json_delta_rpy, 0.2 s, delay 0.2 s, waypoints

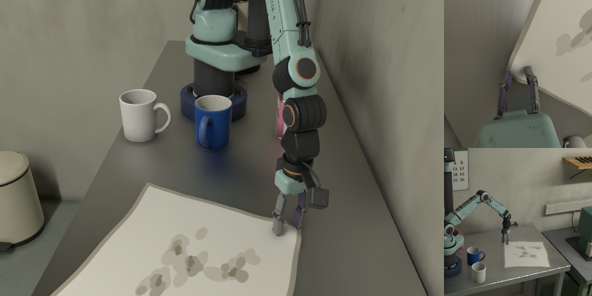R 197 414 18, 0 1 -100, 96 -29 0, 27. Camera 613 697 470, -57 -62 -54, -74 67 2

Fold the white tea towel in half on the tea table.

{"arm": {"position": {"x": -0.2, "y": -1.0, "z": -2.7}, "rotation": {"roll": -0.2, "pitch": 0.0, "yaw": -0.6}, "grip": 0.21}}
